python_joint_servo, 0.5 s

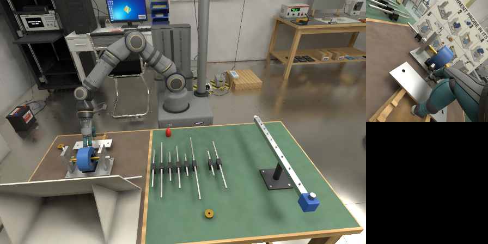R joints 85 34 20 99 37 41 -96, 321 -383 28, 0 0 -100, 100 0 0, 61, tips 12 3 105, 17 78 106, 3 77 105. Torso joints 488. Base. Camera 1023 -28 637, -80 5 -60, 8 100 -2
arm.servo_j([1.484, 0.585, 0.354, 1.724, 0.646, 0.720, -1.673])
arm.gripper.move(0.061)
arm.move_thumb(0.012, 0.003, 0.105)
arm.move_index(0.017, 0.078, 0.106)
arm.move_middle(0.003, 0.077, 0.105)
torso.move(0.488)
base.move(0.000, 0.000, 0.000)

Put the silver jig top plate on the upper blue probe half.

arm.servo_j([1.484, 0.583, 0.355, 1.728, 0.648, 0.717, -1.674])
arm.gripper.move(0.052)
arm.move_thumb(0.012, 0.008, 0.105)
arm.move_index(0.018, 0.071, 0.105)
arm.move_middle(0.003, 0.071, 0.105)
